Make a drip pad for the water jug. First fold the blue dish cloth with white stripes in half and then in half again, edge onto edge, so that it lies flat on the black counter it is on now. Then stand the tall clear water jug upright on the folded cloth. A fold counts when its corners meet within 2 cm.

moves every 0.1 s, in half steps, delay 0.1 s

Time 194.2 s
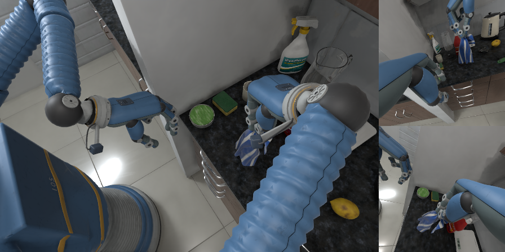C561 R535646330500600499484501599000t527567698i542580700m513581699r481569590e480591218 L461669338523597490426510433046t526461698i542390700m511389699r482435607e377597422

R503496519502552499500 L544492497485474467500
R503496521502550499500 L545492493485474467500
R503494521503550497500e481468493 L545490495485476467500
R503496521503550497500 L544490499485476467500
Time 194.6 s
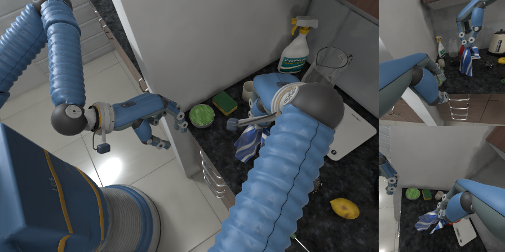C561 R536646333499600499513501599000t527567698i542580700m513581699r481569590e476585214 L470667337541590487439516423046t526461698i542390700m511389699r482435607e381600420

R502496523503552497500 L543490502484476467500
R502494525502552499500 L542492504484476467500
R502494525500552498500 L540490506484474467500
R502494525500552498500 L537492507485474467500e529518474
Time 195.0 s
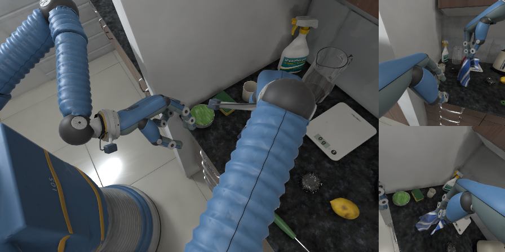C561 R537646337499600500540501592000t527567698i542580700m513581699r481569590e472578214 L478666337558580486453519414046t526461698i542390700m511389699r482435607e385604417

R501496527499552496500 L536494511485474467500e527504468
R499496529500552498500 L536494513485474467500e524498469
R499494529499552496500 L537492516485476467500e523496467
R497494528499552498500 L536492519485476467500e524492461
